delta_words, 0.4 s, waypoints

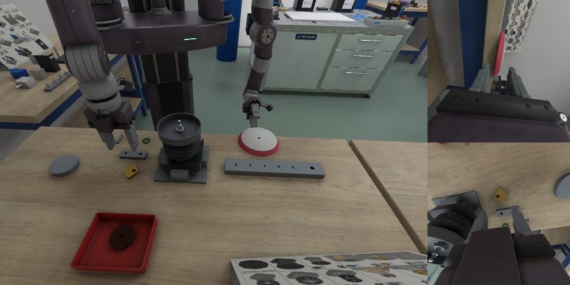R -243 376 392, 0 100 1, -100 0 4, 54. L 182 490 660, -5 0 -100, 0 -100 0, 40. Base. Camera 499, 1 68 73, 100 -2 0

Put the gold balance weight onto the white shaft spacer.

R left 7 down 92 near 2 tipaway 0 L right 0 B500500500
